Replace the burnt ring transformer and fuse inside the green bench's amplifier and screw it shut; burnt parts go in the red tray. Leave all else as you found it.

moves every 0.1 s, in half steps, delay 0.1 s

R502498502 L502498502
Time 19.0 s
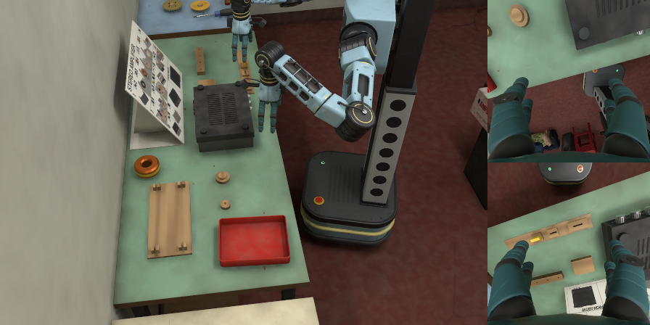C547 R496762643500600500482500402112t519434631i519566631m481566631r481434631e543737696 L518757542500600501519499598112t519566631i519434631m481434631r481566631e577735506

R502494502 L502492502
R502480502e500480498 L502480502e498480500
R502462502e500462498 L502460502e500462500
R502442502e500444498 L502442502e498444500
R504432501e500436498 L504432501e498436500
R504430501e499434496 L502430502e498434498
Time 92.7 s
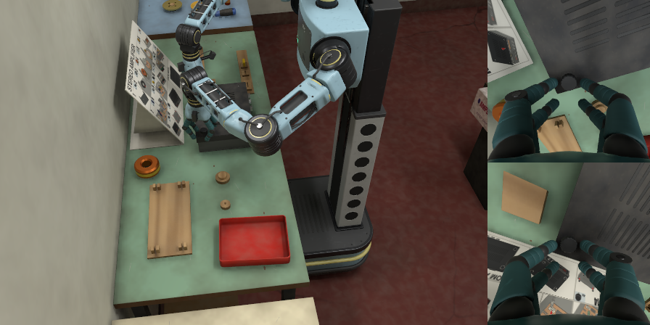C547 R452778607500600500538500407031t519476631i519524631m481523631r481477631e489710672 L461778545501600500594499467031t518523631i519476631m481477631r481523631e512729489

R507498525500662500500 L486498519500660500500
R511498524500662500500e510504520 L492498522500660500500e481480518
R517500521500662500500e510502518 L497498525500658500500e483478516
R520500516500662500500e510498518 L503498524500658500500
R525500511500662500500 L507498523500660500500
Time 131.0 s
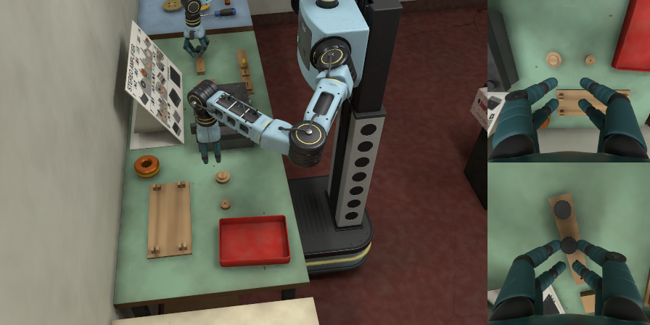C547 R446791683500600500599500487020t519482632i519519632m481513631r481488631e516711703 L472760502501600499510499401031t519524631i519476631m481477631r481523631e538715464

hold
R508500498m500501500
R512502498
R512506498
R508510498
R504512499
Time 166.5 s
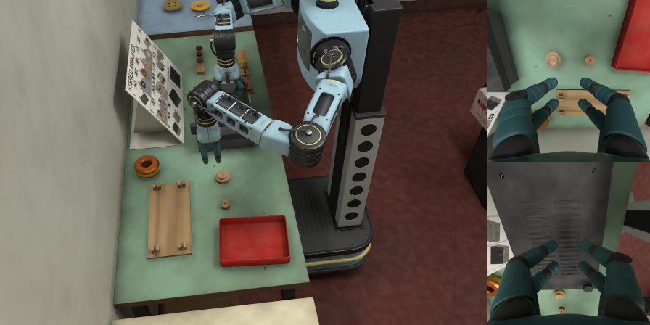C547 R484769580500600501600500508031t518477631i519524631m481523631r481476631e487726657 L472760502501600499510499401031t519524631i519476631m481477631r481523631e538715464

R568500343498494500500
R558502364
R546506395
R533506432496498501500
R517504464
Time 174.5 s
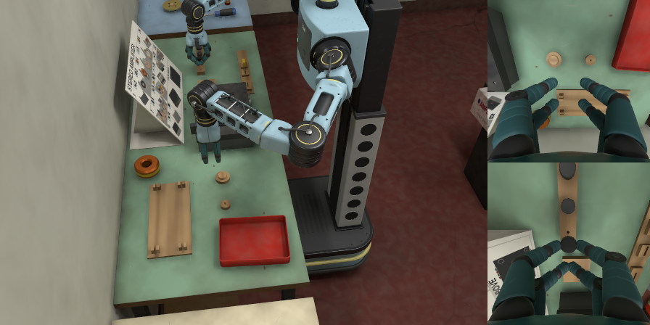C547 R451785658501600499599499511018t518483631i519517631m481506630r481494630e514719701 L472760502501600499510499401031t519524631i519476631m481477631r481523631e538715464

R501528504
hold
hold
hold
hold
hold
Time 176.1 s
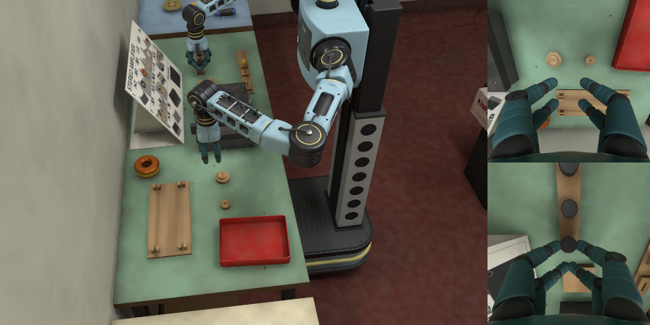C547 R451790658500600500599500511018t518483631i519517631m481506630r481494630e513721700 L472760502501600499510499401031t519524631i519476631m481477631r481523631e538715464

R502512502
R502512500
R502512500
R502512500
R502510502
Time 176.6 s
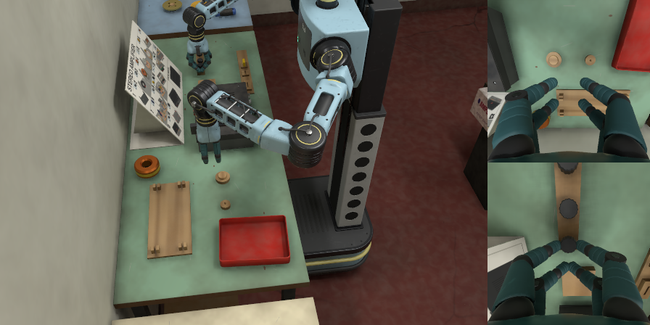C547 R451793659500600500599500511018t518483631i519517631m481506630r481494630e513721700 L472760502501600499510499401031t519524631i519476631m481477631r481523631e538715464

hold
hold
hold
hold
Rt500504499i500493498m500495498r500505498 L507502556500524500500t500511499i500489500m500488500r500512500
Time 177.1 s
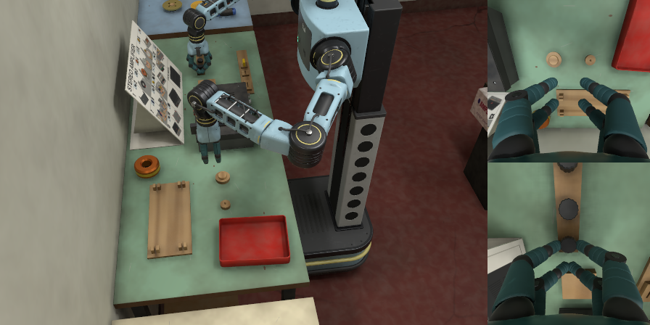C547 R451794659500600500599500511018t518483631i519517631m481506630r481494630e513722700 L472760502501600499510499401031t519524631i519476631m481477631r481523631e538715464

R502500500t500501500i500501500m500501500r500501500 L512504610500548500500t500522499i500478500m500477500r500523500
R502500500t500498500i500502500m500502500r500498500 L517510656500568500500i500479500
R502492502t500496500i500504500m500504500r500496500 L519512674500576500500t500513500m500486500
R505448503t500491499i500507499m500514500r500486500 L522516679502580500500
R510398510t500492500m500514501r500486501 L525516681502580502500e405526585
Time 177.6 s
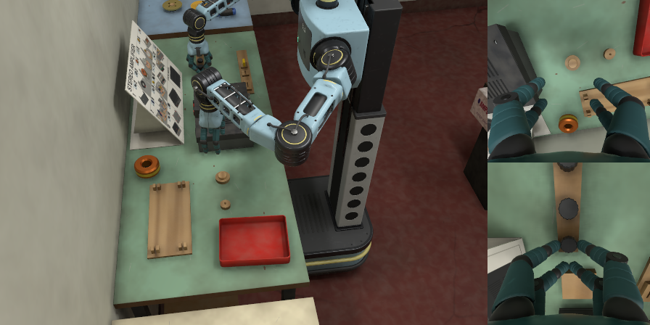C547 R451794659500600500599500511022t518481631i519519632m481508630r481493630e513722700 L473761518501600499486499401069t519543631i519458631m481458631r481542631e528719470

R526372529500502500500t500498500i500502500m500512501r500488501 L526514680502580502500e404518599
R548372556500506500500 L528510678502578502500
R570402584500510498500t500503500r500496500 L528510678502578500500
R587436605500512498500m500502500r500498500 L528512680502580500500
R597466617500514498500 L526512678502580502500
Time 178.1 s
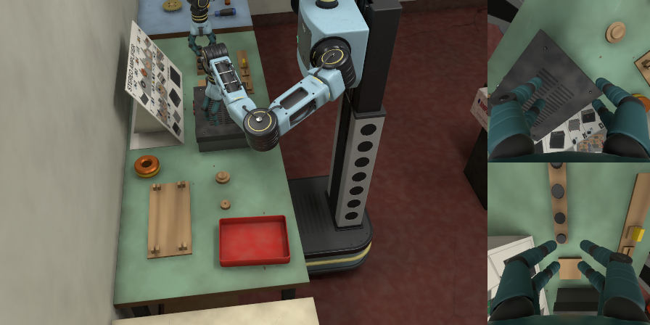C547 R457774666499600500600501509032t518476631i519524631m481522631r481478631e522714706 L478764558501600498432499426076t519546631i519454631m481454631r481546631e509723490

R605482624500514498500 L527512674502580502500
R609490627500514498500 L526512676502578502500
R610490629502514498500e635444509 L522512679502578502500
R608492629502514498500e626448497 L521512682502580502500
R603496624500512498500e616460489 L521510673502576502500
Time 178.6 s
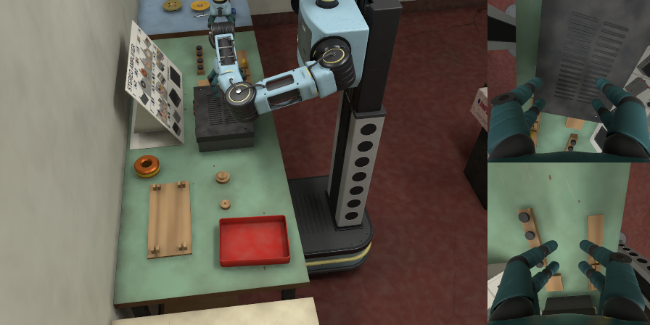C547 R476769690499600500600501500031t518477631i519524631m481523631r481477631e548701713 L482767593500600498404500472076t519546631i519454631m481454631r481546631e498723520

R576498591500510498500 L517506625502556502500
R545498550 L512502571
hold
R506498501502500500500
R502498498
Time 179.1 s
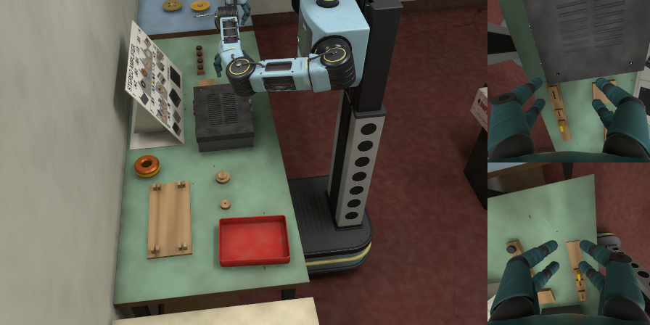C547 R489769707500600499600500494031t518477631i519524631m481523631r481477631e564696712 L485769617500600498400500507076t519546631i519454631m481454631r481546631e498721542

L502500500502500502500
L502498500
hold
hold
B501507503
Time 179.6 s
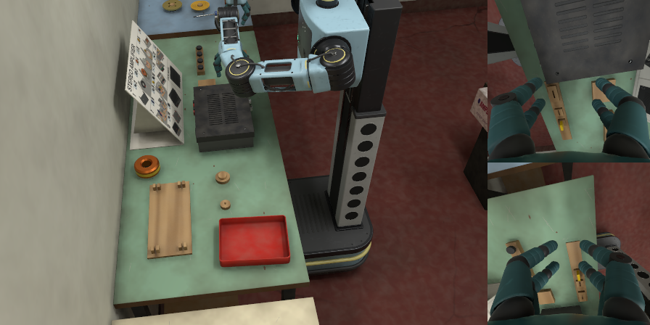C547 R490769707500600500600500494031t518477631i519524631m481523631r481477631e564696712 L485769617499600499400499507076t519546631i519454631m481454631r481546631e498721541

B503518507
B505531512
B507543516
B509553520
B510560522
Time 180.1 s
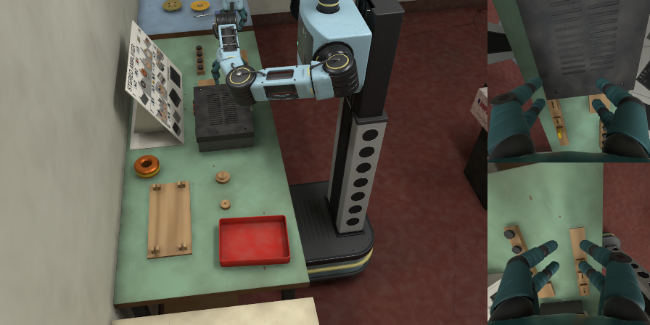C547 R485769693500600499600500497031t518477631i519524631m481523631r481477631e559696699 L483769603499600499400499504076t519546631i519454631m481454631r481546631e499721526

B510563524
B510564524
B510563524
B509558522
B508550519
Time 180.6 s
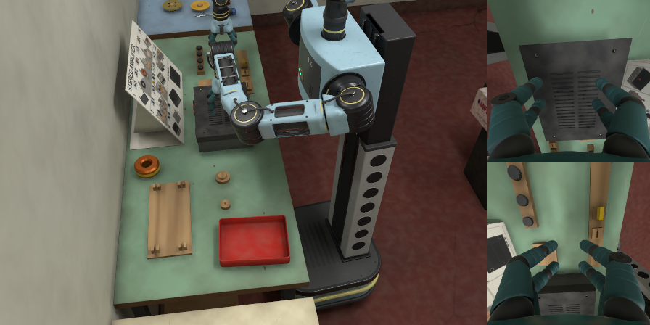C547 R475769651500600500600500505031t518477631i519524631m481523631r481477631e549696665 L481769561499600499400499496076t519546631i519454631m481454631r481546631e504721488

B507541516
L503500505 B505529511
B503516506
hold
hold
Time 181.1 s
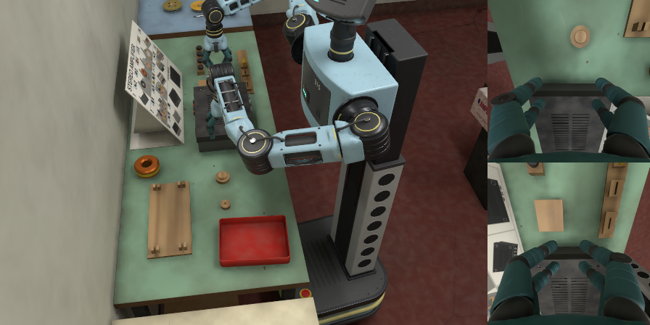C547 R472769627500600500599500510031t518477631i519523631m481523631r481477631e544696644 L482769537499600500400499491076t519546631i519454631m481454631r481546631e508721465

hold
hold
hold
R503522487t500494500i500506500m500506500r500493500 L500526498
R505550483t500482500i500518500m500518500r500481500 L495552505500498500500
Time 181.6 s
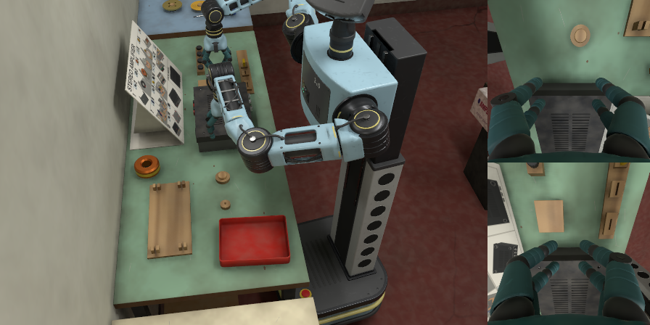C547 R471769627500600500599500510031t518477631i519524631m481523631r481477631e544696644 L482769537499600499400499491076t519546631i519454631m481454631r481546631e508721465

R505570485t500478500i500522500m500522500r500478500 L495570507
R503570487500498500500 L497570505
R504556489 L500558502
R504540489 L503542504
R504524491 L503524505
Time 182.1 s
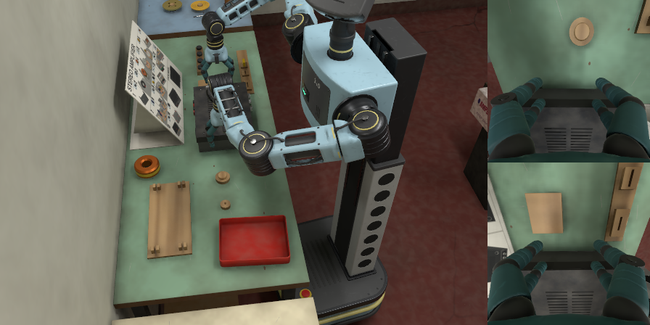C547 R472780625501600500599500511074t518454631i519544631m481544631r481456631e540697644 L480780538500600499401500490076t519546631i519454631m481454631r481546631e509726467

R504512491 L501512506
R502504491 L501504506
R502500491 L501500506
R502498491 L501498504
R502498491 L501498504
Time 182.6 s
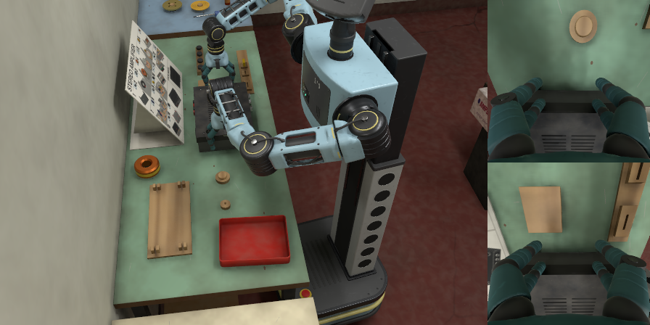C547 R472784623500600500599500511076t518454631i519546631m481546631r481454631e539698644 L480784540499600499401499490076t519546631i519454631m481454631r481546631e510727468

L501498504
R503498493
R503498493 L503500504
R505498493 L503500504
R504498491 L503498505
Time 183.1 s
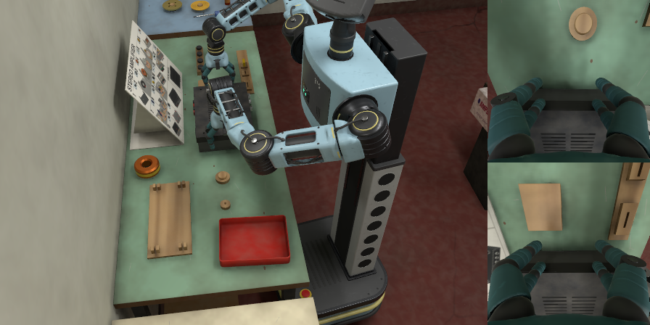C547 R472784622500600500599500511076t518454631i519546631m481546631r481454631e539698644 L480783541499600499401499490076t519546631i519454631m481454631r481546631e510727469

hold
R502498491 L503498504
R502500489
R502500489 L501500506
L501500506
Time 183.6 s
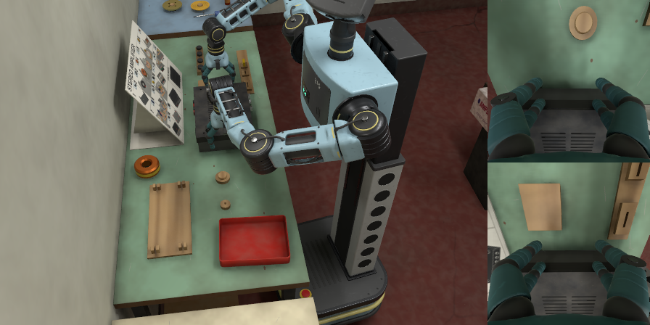C547 R472783622500600500599500511076t518454631i519546631m481546631r481454631e539698644 L480783541499600499401499489076t519546631i519454631m481454631r481546631e510727470

R502500487 L501500506
hold
R503500487 L502500508
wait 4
R503488487 L504488507
R503474485 L504474507
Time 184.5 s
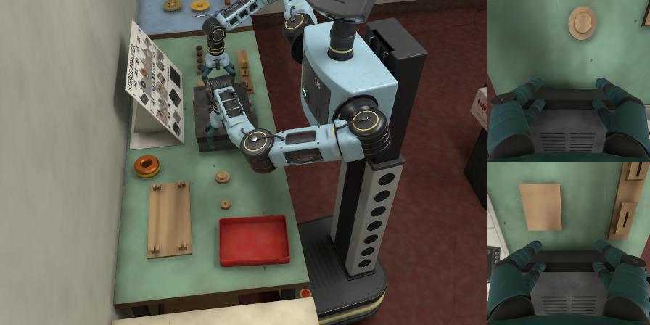C547 R472783622500600501599500511076t518454631i519546631m481546631r481454631e538698644 L480783541499600498401499490076t519546631i519454631m481454631r481546631e510727470

R501454485 L503452505
R502436479 L502436500
R499432457 L500434482r500500501
R496436431 L497440456
R491456408 L494456432
